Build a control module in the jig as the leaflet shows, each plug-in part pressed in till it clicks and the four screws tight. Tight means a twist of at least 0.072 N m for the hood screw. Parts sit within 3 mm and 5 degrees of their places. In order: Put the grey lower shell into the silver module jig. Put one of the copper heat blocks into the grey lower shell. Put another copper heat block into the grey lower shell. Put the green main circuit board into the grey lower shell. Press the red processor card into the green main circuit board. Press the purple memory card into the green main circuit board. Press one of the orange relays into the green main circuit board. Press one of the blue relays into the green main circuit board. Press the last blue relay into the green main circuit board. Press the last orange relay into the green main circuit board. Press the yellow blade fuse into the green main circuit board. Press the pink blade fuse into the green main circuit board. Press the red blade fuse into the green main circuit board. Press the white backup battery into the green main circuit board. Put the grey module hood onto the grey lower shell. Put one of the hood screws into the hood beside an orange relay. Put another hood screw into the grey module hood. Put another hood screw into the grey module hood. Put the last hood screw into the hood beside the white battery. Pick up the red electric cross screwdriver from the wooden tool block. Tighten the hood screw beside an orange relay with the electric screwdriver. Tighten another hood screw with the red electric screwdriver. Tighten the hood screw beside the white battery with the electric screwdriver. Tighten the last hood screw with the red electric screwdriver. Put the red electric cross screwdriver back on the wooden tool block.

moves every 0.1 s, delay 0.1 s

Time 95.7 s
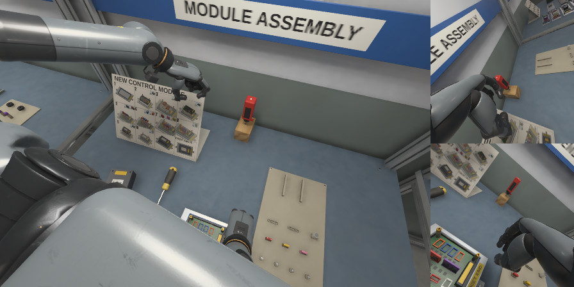C557 R516658277501600507534494594013t517532624i525562625m506561624r487540566e563617181 L482607366499600501407500463016t518476608i526431609m506456575r487460567e399528300 E529556

hold
L501499500
R500495500e502496502 L501495500e500494500
R500487500e502488502 L500487500e500487500
R500483500e501481501 L500482500e500482500
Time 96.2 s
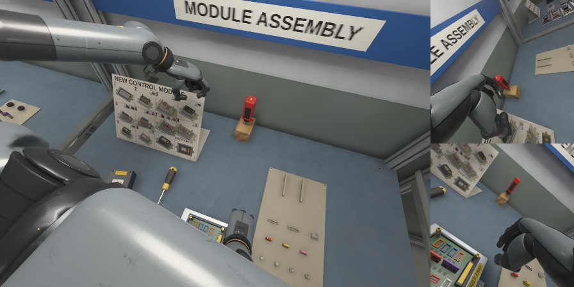C557 R516657277501600507534493594013t517532624i525562625m506561624r487540566e563617181 L482606366499600501407500463016t518476608i526431609m506456575r487460567e399527300 E529556

R500484499e500482500 L499484499e500483500
R500489499e500488500 L500488500e500488500
Le500496500
hold
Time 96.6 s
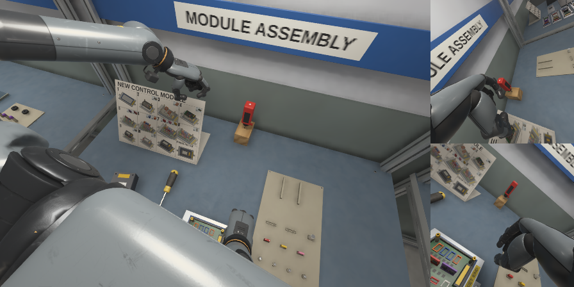C557 R516658277501600507534493594013t517532624i525562625m506561624r487540566e564617182 L482606366499600501407500463016t518476608i526431609m506456575r487460567e399527301 E529556

hold
hold
hold
B498500496
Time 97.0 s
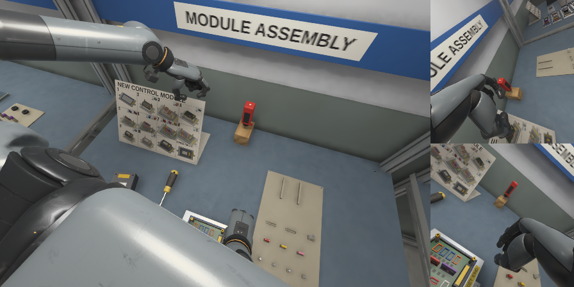C557 R516658277501600506534494594013t517532624i525562625m506561624r487540566e564617181 L482606366499600501407500463016t518476608i526431609m506456575r487460567e399527300 E529556

B490500486
B479501469
L500498496 B468502451
B459503438
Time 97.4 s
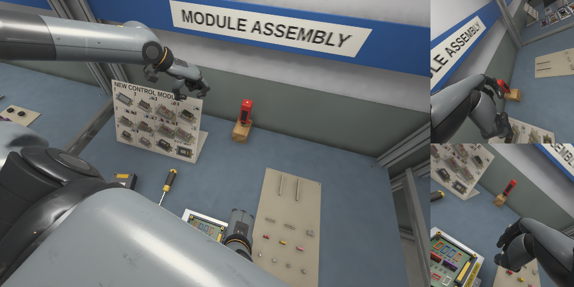C557 R516658276501600506534494594013t517532624i525562625m506561624r487540566e563617180 L482607365499600501407500463016t518476608i526431609m506456575r487460567e398527298 E529556

L500497494 B453503433
R500499498 L500498497 B451503431
B453503433
R499500502 B458503439
